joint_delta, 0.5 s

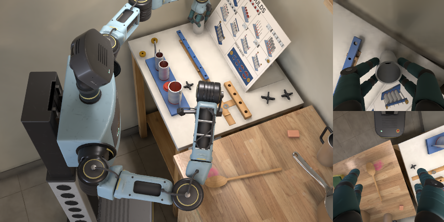R joints 85 17 -65 100 89 -114 -8, 411 -18 251, 0 0 -100, 0 100 0, 112, tips 19 -66 131, 19 66 131, -19 66 131, -19 -66 131. L joints 71 69 -75 43 -96 82 25, 447 657 75, -1 5 -100, 63 78 4, 35, tips 19 26 131, 19 -26 131, -19 -25 131, -19 25 130. Torso joints 755. Base. Camera 271 -752 1550, 1 53 -85, 100 -1 0

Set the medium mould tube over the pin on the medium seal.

R500501501502501500501500 L503592506688505532582484t500495499i500507499m500506499r500494499 B500500500
